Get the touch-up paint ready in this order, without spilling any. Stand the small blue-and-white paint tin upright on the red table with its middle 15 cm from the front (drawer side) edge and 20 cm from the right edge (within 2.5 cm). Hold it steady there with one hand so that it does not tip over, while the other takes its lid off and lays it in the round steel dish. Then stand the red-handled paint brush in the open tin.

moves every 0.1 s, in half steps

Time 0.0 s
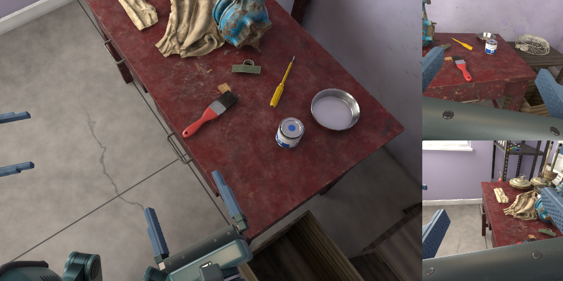C566 R486625286461507592588472539110e530693228 L396667329597508524524509403110e327730286

hold
R500502500 L500502500
R500510500e500510500 L500510500e500510500
R500522500e500522500 L500522500e500522502
R500532500e502532500 L500532500e500532502
R500540500e500540500 L500540500e500540500
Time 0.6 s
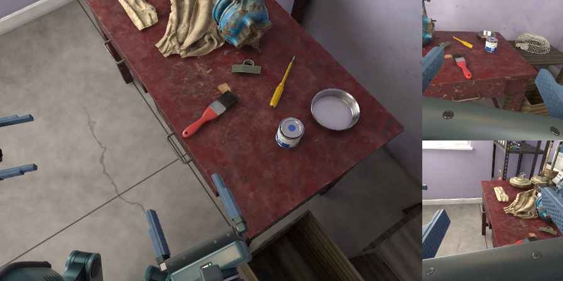C566 R486630286461507592588472539110e530697228 L396671329597508524524509403110e327734286

R500548500e498550502 L500548500e499546494
R500554500e494556505 L500554500e499548490
R500548500e496550502 L500548500e499546494
R500542500e500542500 L500542500e500542500
R500540500e502540498 L500540500e500542502
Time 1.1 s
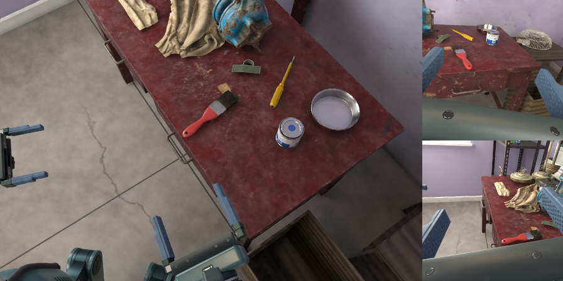C566 R486642286461507592588472539110e530711228 L396684329597508524524509403110e327746284

R500542500e500542500 L500542500e500542500
R500540500e500540500 L500540500e500540502
R500542500e500542500 L500542500e500542500
R500544500e500544500 L500544500e500544498
R500542500e500542500 L500542500e500542500
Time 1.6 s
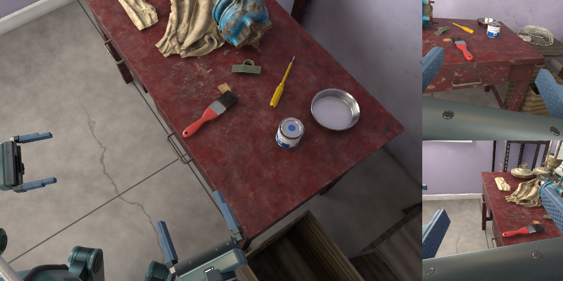C566 R486654286461507592588472539110e529722229 L396696329597508524524509403110e327758284

R500542500e500540500 L500540500e500540500
R500540500e500538500 L500540500e500540502
R500540500e502540500 L500542500e500542502
R500542500e500542500 L500544500e500544500
R500542500e500542498 L500542500e500542500
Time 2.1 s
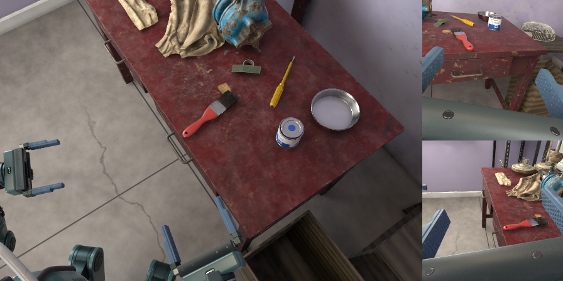C566 R486665286461507592588472539110e530733229 L396707329597508524524509403110e327769284

R500542500e500542500 L500540500e500540500
R500540500e500540500 L500540500e500540500
R500540500e500540500 L500540500e500540500
R500540500e500538500 L500540500e500540502
R500538500e504536498 L500536500e499540506
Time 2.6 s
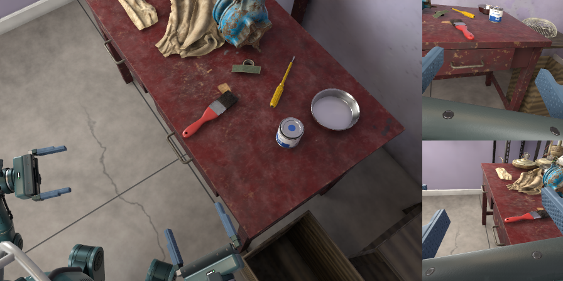C566 R486676286461507592588472539110e529744228 L396718329597508524524509403110e327780284

R500530500e507526493 L500530500e499536514
R500518500e506516495 L500520500e501524510
R500508500 Le500510504
hold
hold
hold
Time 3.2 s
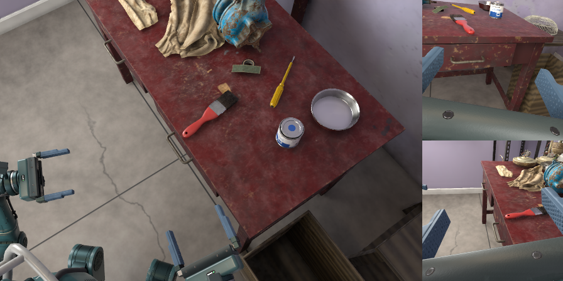C566 R486680286461507592588472539110e530748228 L396722329597508524524509403110e327785286

R511508511496502500500 L514502501
R524516524494504501500 L532502501
R545528544488506501500 L557500504498498500500
R560536558484508504500 L577502508
R571542567480510504500 L591502509498498500500e561496524
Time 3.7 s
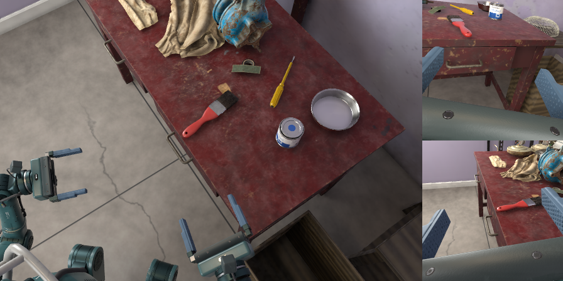C566 R494685295465514593590476537110e530750227 L408722330597508525524508403110e333784289

R573544571480510502500 L597502508496498500500e569494523
R573544571480512502500 L599500508496498500500e570492521
R573544571480512504500 L599502508e570490517
R573542571480512504500 L599502508498498500500e572488513
R573540571480510502500 L599502508496498500500e556480519
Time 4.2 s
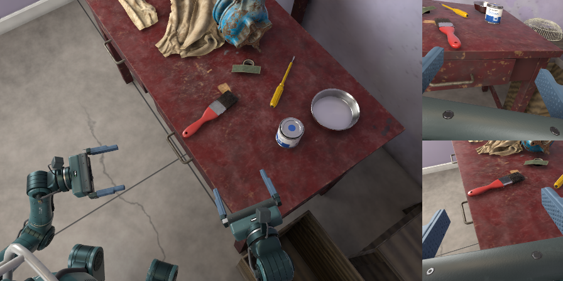C566 R514697314473530591594486532110e532745224 L434723332596509526525506403110e351782294

R569540571480510502500 L597502508496498500500e543474524
R567540570482510502500 L593502509496498502500
R567538566484510502500e510452519 L589502509
R564534562484510504500e501486552 L585502508498498500500
R563534564484510504500e496500577 L587502509
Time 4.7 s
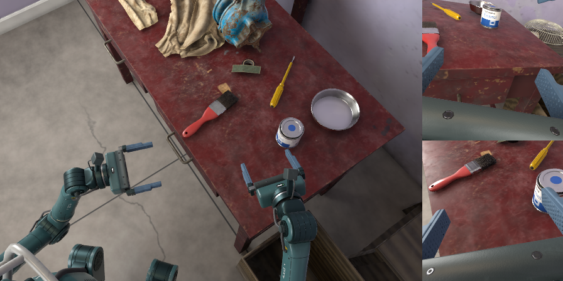C566 R533708331480545587596493525110e535733228 L459723334596511527527504404110e365776298

R567538568482512502500e489502590 L593500509496498500500e553470509
R569542571480512502500 L597502508496498500500e537456528
R567542572480510504500 L599504508496498500500e531448533
R559540566484510502500 L598504510496498500500e533442533
R544540558488508501500 L591502509e531434533
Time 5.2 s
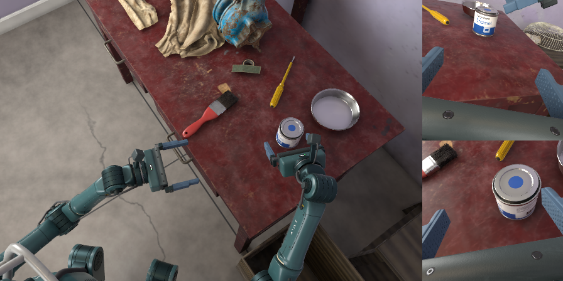C566 R551719349487559580599499517110e530731251 L485723336595513528528501404110e377764304

R525536546492506501500 L575502509498498500500e525438530
R511526529 L553502507e516450522
R502514516 L530502503498498500500e510468515
Le503486508
hold
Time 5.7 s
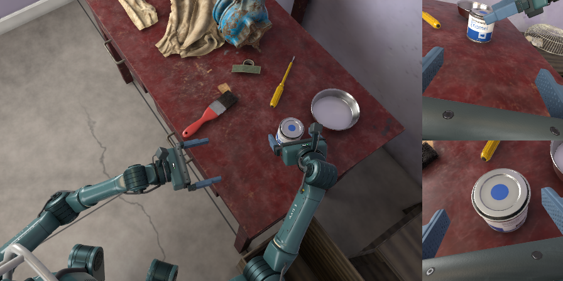C566 R555726356489562578599500514110e528730258 L497724337595513529529500404110e381753309

L498498502
hold
hold
R503508506500500500488
R507518513
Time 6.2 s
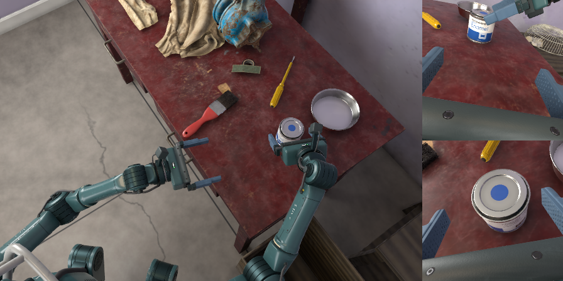C566 R555726356489562578599500514108e527730258 L497723337595513529529500404110e381753309

R508532523
R507538529
R501538534
R499532530
R496522522
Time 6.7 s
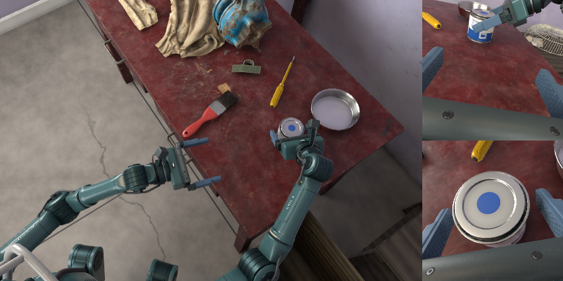C566 R556735363489562578599500514098e524731264 L497724337595513529530500404110e381753309

R499514512
R499506506
hold
hold
R500500500500500500464
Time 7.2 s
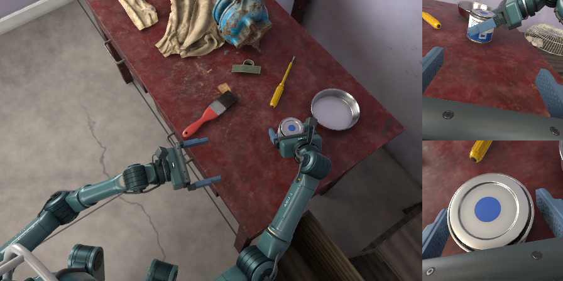C566 R556737365489562578599500514098e524731265 L497724337595513529530500404110e381753309

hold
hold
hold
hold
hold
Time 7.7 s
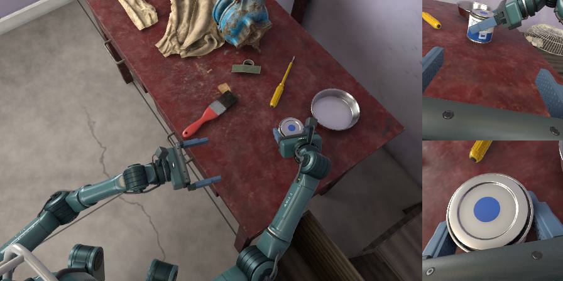C566 R556737365489562578599500514071e524731265 L497724337595513529530500404110e381753309

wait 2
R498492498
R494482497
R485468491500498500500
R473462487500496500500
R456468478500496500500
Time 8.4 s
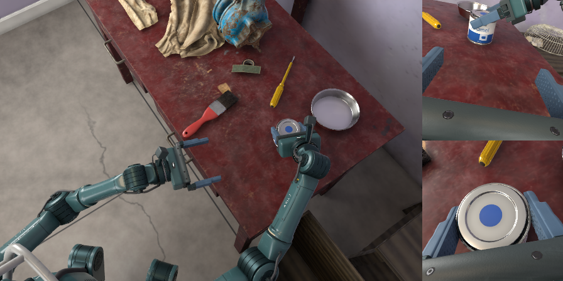C566 R553731364488562578599500515072e525730263 L497723337595513529529500404110e381753309

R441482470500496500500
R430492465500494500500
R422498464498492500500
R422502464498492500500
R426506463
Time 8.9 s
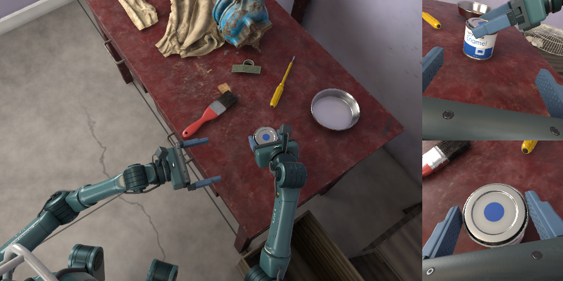C566 R534729355485562577598499520075e529736252 L497724337595513529529500404110e381753309

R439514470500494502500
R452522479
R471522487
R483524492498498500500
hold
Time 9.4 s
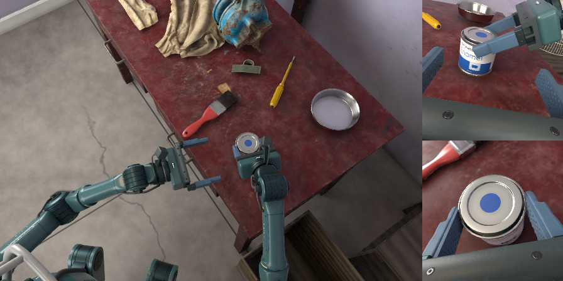C566 R523730350482561578597500523070e531739245 L497723337595513529529500404110e381753309

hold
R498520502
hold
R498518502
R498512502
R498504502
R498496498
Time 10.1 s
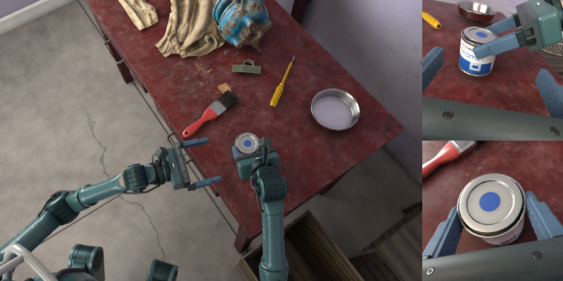C566 R522731350482561577597500523070e531739245 L497724337595513529530500404110e381753309

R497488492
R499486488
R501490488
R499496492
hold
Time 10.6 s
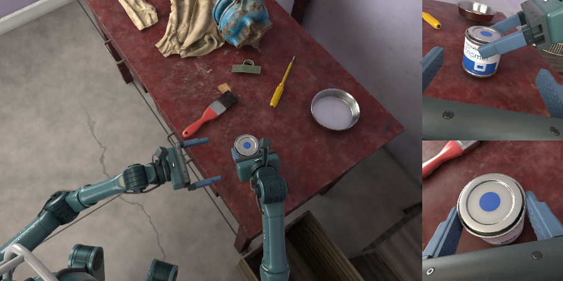C566 R522729347482562576597500523070e531738244 L497723337595513529529500404110e381753309

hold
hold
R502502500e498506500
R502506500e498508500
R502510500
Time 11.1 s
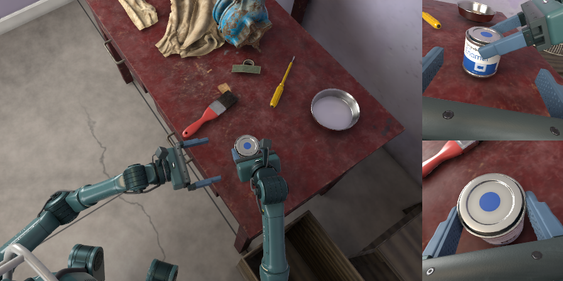C566 R522730347482562576597500523070e531739244 L497724337595513529529500404110e381753309

R502508500500500500514
hold
R500502500
hold
L502502500500500500487
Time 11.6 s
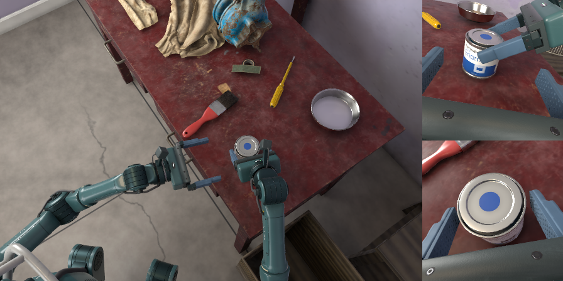C566 R522731347482562576597500523084e531739244 L497724337595513529530500404110e381753309

R500496500494500499500 L511508505
R498490502488500497500 L523516514
R497480506479500494500 L541526524e518472502
R497474506473498493500 L555532531e528458503
R496476504477498494500 L563532532e540450496
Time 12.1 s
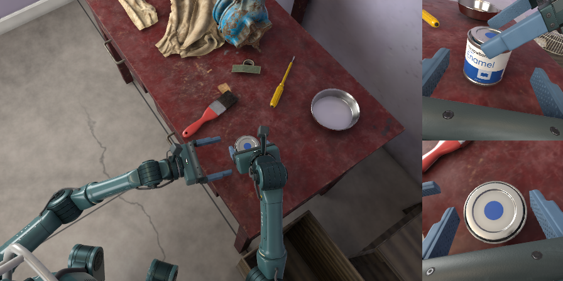C566 R522727348484574565597500524084e529734253 L507730343595513529529500404097e385748309

R498484502483500496500 L565530528e547442491
L556520519e547440489
L543514512500500500500e536430494
L531506505e522416502
L511502509e507418507
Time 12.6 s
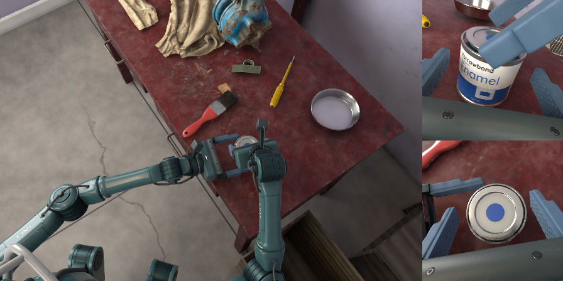C566 R522725348485578561597500523084e528731258 L519733346595513529529500404097e395730308

L501500508e500452504
hold
hold
L500500498500500502464
hold
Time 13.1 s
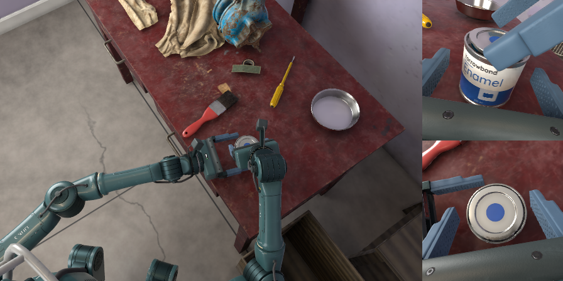C566 R522725348485578561597500523084e528731258 L519733347595513529529500404093e395724308

L500500500500500500500
hold
hold
hold
hold
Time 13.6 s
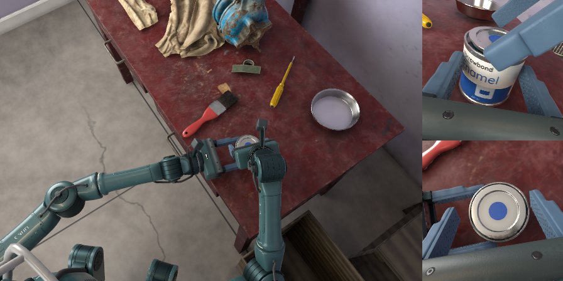C566 R522725348485578561597500523084e528731258 L519733347595513529529500404067e395724308

hold
L500502500500500500493
L500502500500500500504
hold
R500500500
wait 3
R504500504
R507500505498500500472
hold
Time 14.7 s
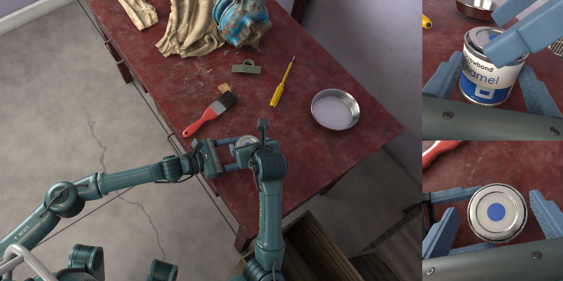C566 R522725349485578561597500524079e527731258 L519733347595513529529500404067e395724308

hold
hold
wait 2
R498500500
R498496500
R498488500 L500504498
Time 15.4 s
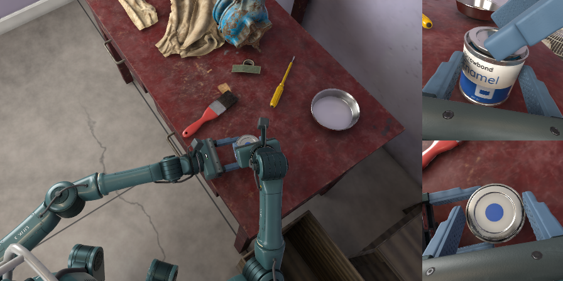C566 R523725349486578561597500523069e527730259 L519733347595513529529500404067e395724308

R498478500
R498466500
R500466500
R500470500
R502480500
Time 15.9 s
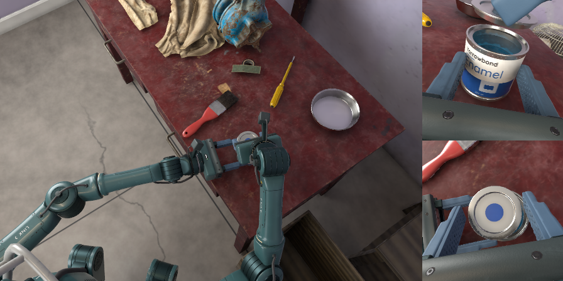C566 R522717349485578561597501523069e526726262 L519734347595513529529500404062e395725308

hold
R500496500
hold
hold
hold
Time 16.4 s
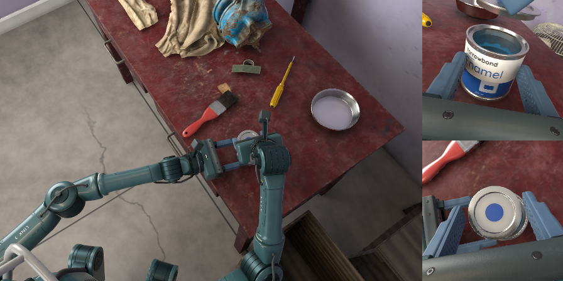C566 R523716349485578561597500523069e526725262 L519734347595513529529500404061e395725308

hold
hold
R502500502
R513502507504504498500
R527504513508510497500
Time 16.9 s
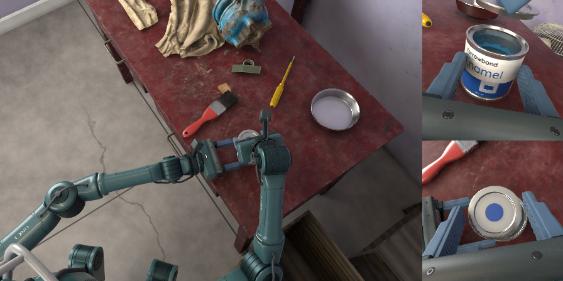C566 R524716350486578562597500522069e526725262 L519734347595513529529500404061e395725308

R551506523512520497500
R569506531516528498500
R578506536518532496500
R584508538518534496500
R584508540520534496500
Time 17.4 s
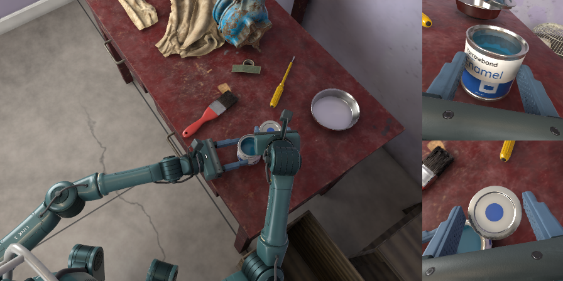C566 R542718357505569572600495498069e527727261 L519734347595513529529500404061e395725308

R584508540520534496500
R584506538520534494500
R584506538520534494500
R586506536520534494500
R586506536520534496500
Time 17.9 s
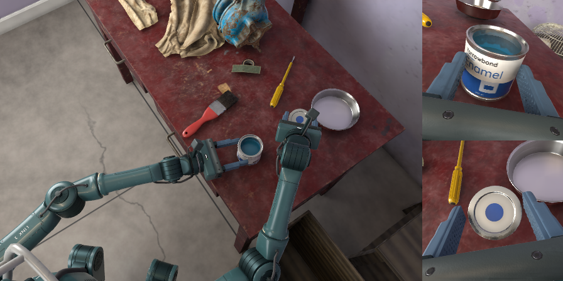C566 R564720367530555578594494467069e525728264 L519734347595513529529500404061e395725308

R586506536520536496500
R584506536520534496500
R580506536518534494500
R574506533518532494500
R555504527514524497500
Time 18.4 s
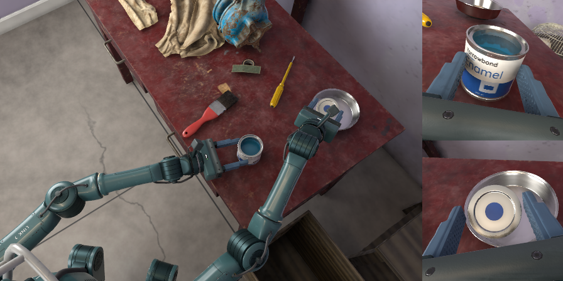C566 R586721376555540573580498440068e517722276 L519734347595513529529500404061e395725308

R536504517510516497500
R517500508
hold
R500498500
hold
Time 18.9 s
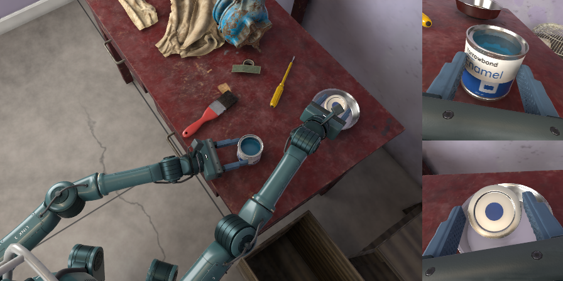C566 R592721377561536571576500435068e510714282 L519734347595513529529500404061e395725308

R500500500
hold
hold
R500508500
R502520500
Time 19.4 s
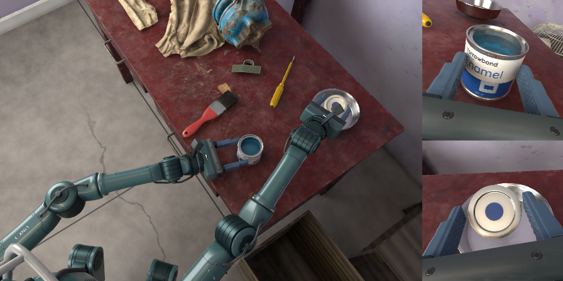C566 R591722377561536571576500435068e511714282 L519734347595513529529500404061e395725308

R506536499502502498500
R506544501
R506546501
R504536502502498500500
R502524500
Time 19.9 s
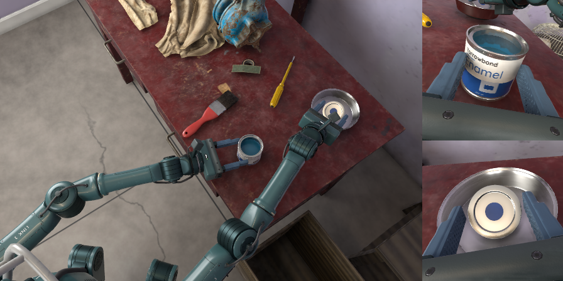C566 R593732378561535571576500435068e512721281 L519734347595513529529500404061e395725308

R502512500500500500514
R500504500500500500508
hold
R500502500
hold
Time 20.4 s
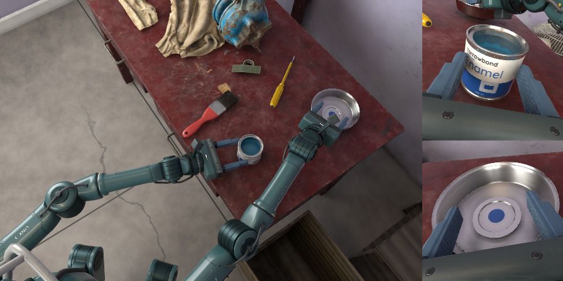C566 R593734378561535571576500435076e512722281 L519734347595513529529500404061e395725308

hold
L500500500500500500535
hold
hold
hold
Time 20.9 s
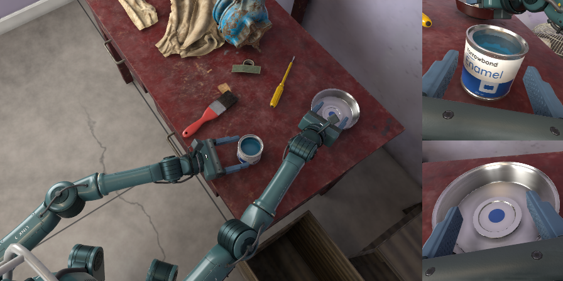C566 R593734378561535571576500435076e512722281 L519734347595513529529500404083e395725308

hold
hold
R500494498 L496498498
R498482496 L485496495
R495464494 L467490487
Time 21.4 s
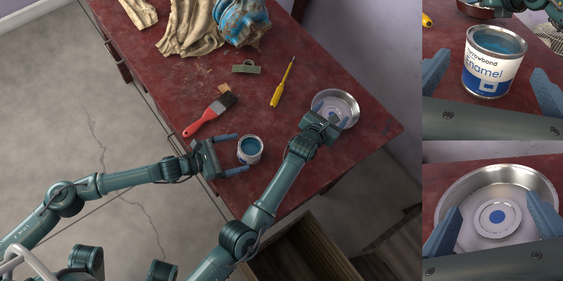C566 R593732377561535571576500435076e513723280 L517733347595513529529500404096e393727310

R489442491500502500500 L442482480
R473436491498502500483 L429464473500498500500e427538537
R451448489496502502500e527508469 L432448467498496502500e437516530
R429472491493502507500 L444436459498492504500e458494522
R411490493491504509500 L453428454497490506500
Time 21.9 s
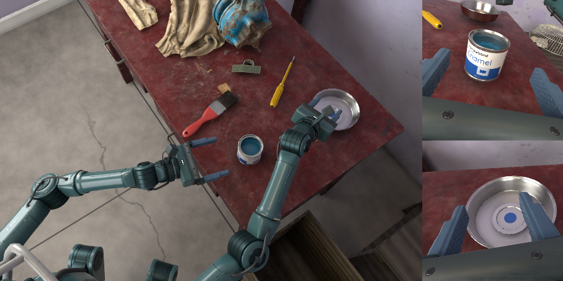C566 R582720375561538569575500434059e519724273 L501723339593515533533500406096e378734318

R401500494491504509500e511514487 L461420452497488506500
R399502494491504509500e507504489 L463418451497488506500
R399506496489502511500 L463418451497488506500
R397506496489502511500 L461418454497488506500
R395504494489504511500 L463418451497488506500
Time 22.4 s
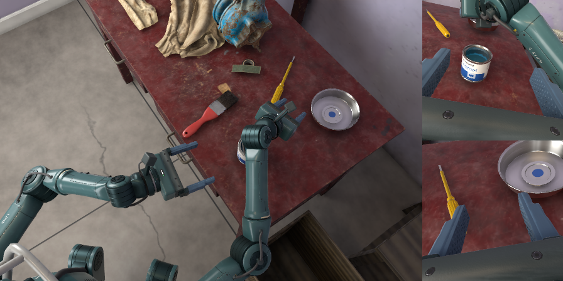C566 R556720374560549564573501431059e519726272 L490701327588520542544499410096e377723320

R395504496489504509500e487486515 L463420453497486506500
R395502498489502509500e484480520 L463420453499486506500e503416492
R397504496489504511500 L463418453499488506500e495402488
R395504496489504511500e473482531 L461418456497488506500
R395502494491502509500e475474527 L461418454497486506500e505452485
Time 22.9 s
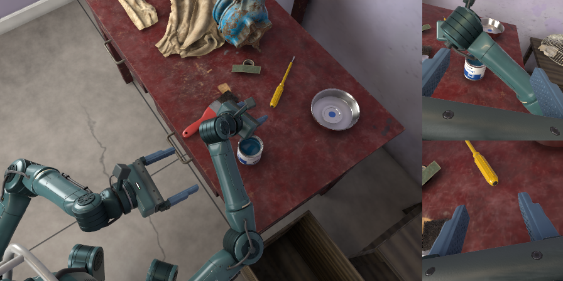C566 R528722373557560556570501429059e514723278 L480679315581526552554499416096e378701317

R395502494491502509500e473466527 L461420454497486506500e511428469
R397504496489504511500e467464529 L464422457497486506500
R397502494489504511500e463460530 L468432463498490504500
R397502494489502509500e461460530 L479454474498494502500e489444475
R401506496489502509500e457464528 L489474487498496502500e484454483
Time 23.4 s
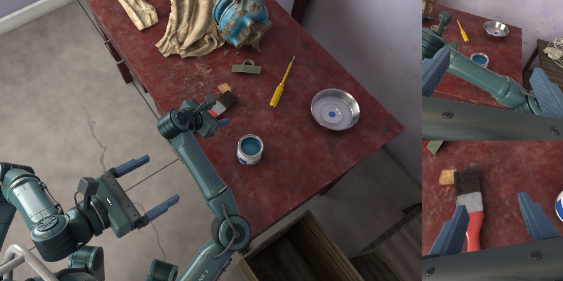C566 R500723372553569549568500427059e506713286 L471661304575531559562500422096e379684309

R409510497491504509500e456466526
R434522501493504507500
R464532506
R487536507498500502500
R499532508 L500500500
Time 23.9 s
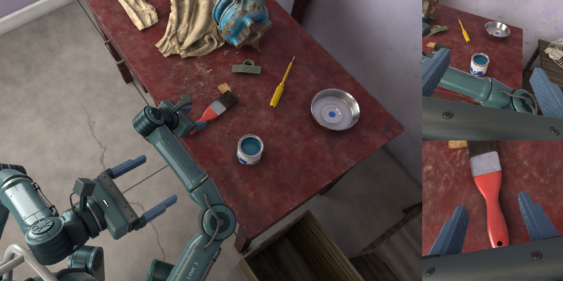C566 R486729373550574544566500425059e499711290 L471659303574531559563500422096e378681308

R503518506
hold
hold
hold
R505510506500500500484
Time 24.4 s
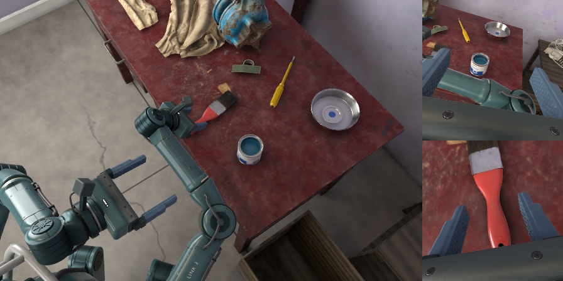C566 R486731373550574544566500425059e499712290 L471659303574531559563500422096e378681308

R509524511
R512538515500498500500
R512542517
R511540513
R507530507
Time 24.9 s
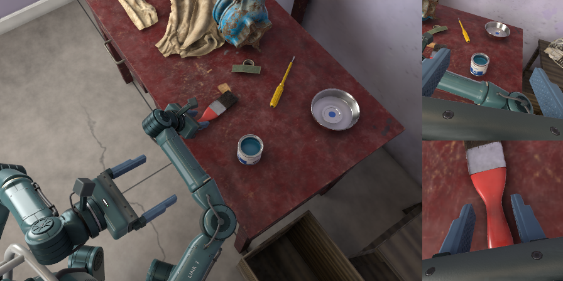C566 R489740377550574545567500426043e499716291 L471659304574531559563500422096e378681308

R504520504
R502514504
hold
R500502500
R500500498500500502464
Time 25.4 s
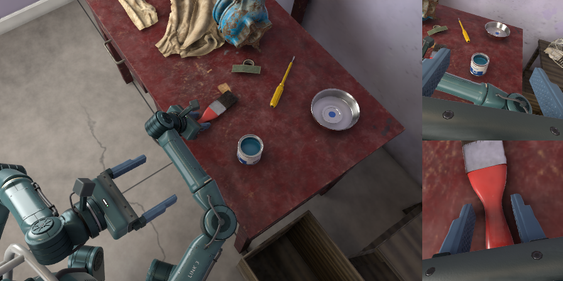C566 R490743378550574545567500426043e499718291 L471659303574531559563500422096e378681308

hold
R500500500
hold
hold
hold
